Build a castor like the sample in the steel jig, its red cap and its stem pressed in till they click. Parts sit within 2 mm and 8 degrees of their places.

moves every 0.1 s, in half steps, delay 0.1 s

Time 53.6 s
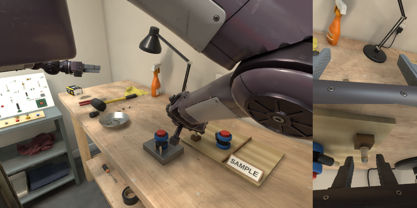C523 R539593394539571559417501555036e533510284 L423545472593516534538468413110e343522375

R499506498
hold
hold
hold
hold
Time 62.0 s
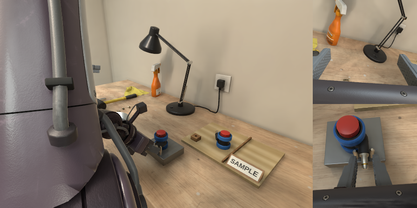C523 R498592365554571545565500424024e487530264 L423545472593516534537468413110e343522375

R506458474489500513500e527484487
R517448469483500519500e570480502
R525442472482500522500e606474520
R527444475482500522500e610466527
R520454482486500515500e597470537
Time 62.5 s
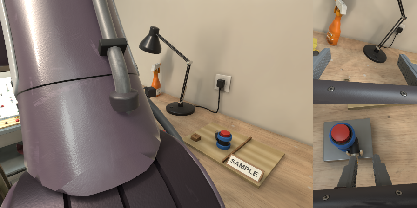C523 R500580359543583537565500424024e501525264 L423545472593516534537468413110e343522375

R509466488492500509500e574474541
R503482494e540486526
Re513496511
hold
hold
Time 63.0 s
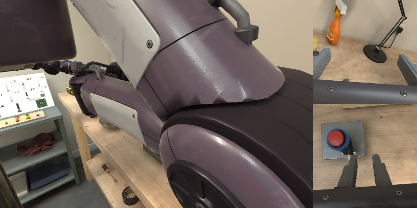C523 R503572356536588531565500424024e517520271 L423545472593516534537468413110e343522375

hold
hold
hold
hold
hold
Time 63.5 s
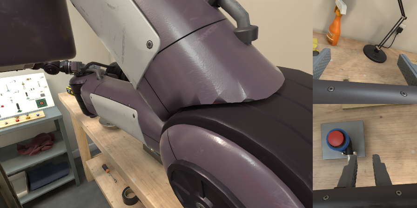C523 R503572356536588531565500424024e517520271 L423545472593516534537468413110e343522375

hold
hold
hold
hold
hold
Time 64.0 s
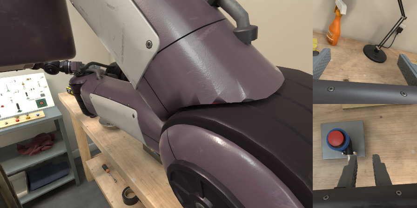C523 R503572356536588531565500424024e517520271 L423545472593516534537468413110e343522375

hold
hold
hold
hold
hold
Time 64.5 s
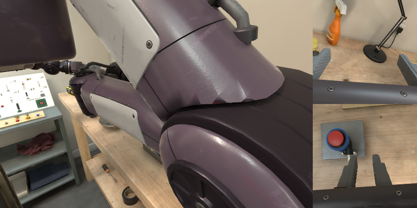C523 R503572356536588531565500424024e517520271 L423545472593516534537468413110e343522375

done
